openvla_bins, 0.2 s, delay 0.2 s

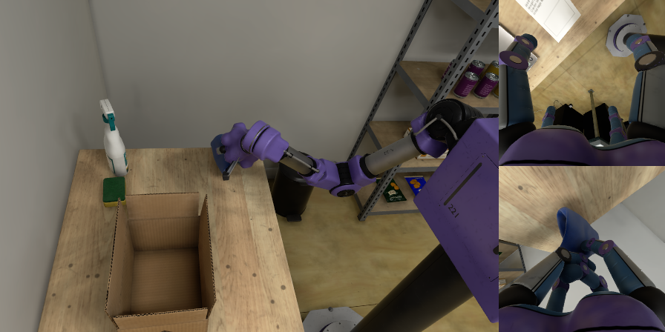R -64 -56 1166, -36 4 93, -20 -98 -4, 0, tips 0 21 146, 13 -2 180, 0 -23 106, -14 2 180. L 264 486 480, -13 67 73, -21 -74 64, 195, tips 0 110 179, 110 0 179, 0 -110 179, -110 0 179. Camera 940, 13 -67 -73

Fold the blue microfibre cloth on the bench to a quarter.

123 146 137 115 131 122 0 128 129 127 128 128 128 128 128 128 128 128 128 128 128 128 128 128 128 255 128 128 128 128 128 128 128 128 128 128 128 128
